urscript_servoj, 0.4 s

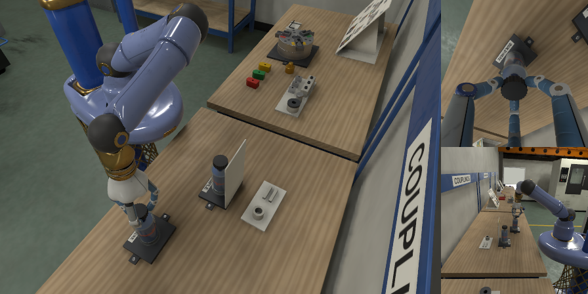R joints 157 -58 98 107 66 69 -103, 462 -247 152, 11 -9 -99, 92 40 7, 39, tips 0 -30 147, 26 14 146, -20 11 146. Torso joints 595. Base. Camera 843 -350 783, -45 48 -75, 74 68 -1
servoj([2.7443, -1.0121, 1.7023, 1.8726, 1.1553, 1.1990, -1.8018])
rq_move(186)
set_thumb([0.000, -0.030, 0.147])
set_index([0.026, 0.014, 0.146])
set_middle([-0.020, 0.011, 0.146])
set_torso([0.595])
set_base([0.000, 0.000, 0.0000])

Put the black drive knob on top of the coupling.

servoj([2.7468, -1.0175, 1.7135, 1.8792, 1.1650, 1.1878, -1.8076])
rq_move(212)
set_thumb([0.000, -0.020, 0.144])
set_index([0.017, 0.006, 0.143])
set_middle([-0.013, 0.005, 0.143])
